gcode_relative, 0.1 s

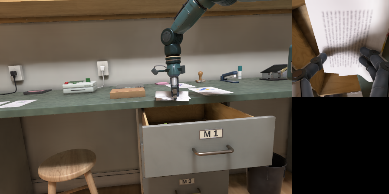R 482 358 203, -5 -2 -100, 97 -24 -4, 55, tips 0 -30 122, 10 39 123, -10 39 123. Camera -228 532 336, 98 -8 -18, -9 -99 -5

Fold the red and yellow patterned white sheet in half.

G91 G1 X0.2 Y0.1 Z-1.2 A0.0 B0.0 C0.0 S54.9
